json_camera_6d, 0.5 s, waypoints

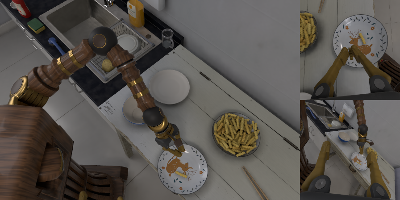R -135 277 673, 22 -68 70, 96 2 -29, 100. L 114 199 941, 49 69 53, -59 71 -38, 7. Camera 1020, -3 -48 -87
{"right": {"position": [-0.135, 0.277, 0.673], "rotation": [-0.180, -0.731, -0.658, 0.958, 0.022, -0.287], "gripper": 0.100}, "left": {"position": [0.114, 0.199, 0.941], "rotation": [0.641, 0.124, -0.758, -0.589, 0.712, -0.382], "gripper": 0.007}}

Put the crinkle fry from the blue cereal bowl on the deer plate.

{"right": {"position": [-0.136, 0.277, 0.673], "rotation": [-0.181, -0.731, -0.658, 0.958, 0.022, -0.287], "gripper": 0.100}, "left": {"position": [0.143, 0.240, 0.947], "rotation": [0.635, 0.102, -0.766, -0.580, 0.718, -0.385], "gripper": 0.006}}
